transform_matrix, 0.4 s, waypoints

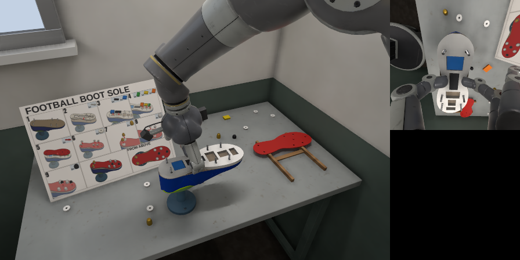R 562 392 164, 7 -14 -99, 94 34 2, 27, tips 0 -27 158, 30 119 162, 0 24 160, -30 120 161. Base. Camera 27 379 656, 81 0 -59, -1 -100 -2
matrix: -0.336 0.940 0.068 0.562 0.930 0.342 -0.138 0.392 -0.152 0.017 -0.988 0.164; gripper: 0.027; thumb: 0.000 -0.027 0.158; index: 0.030 0.119 0.162; middle: 0.000 0.024 0.160; ring: -0.030 0.120 0.161
base: 0.000 0.000 0.000

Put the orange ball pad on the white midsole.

matrix: -0.336 0.940 0.068 0.585 0.930 0.342 -0.137 0.402 -0.152 0.017 -0.988 0.186; gripper: 0.033; thumb: 0.000 -0.030 0.158; index: 0.030 0.125 0.156; middle: 0.000 0.027 0.160; ring: -0.030 0.125 0.156
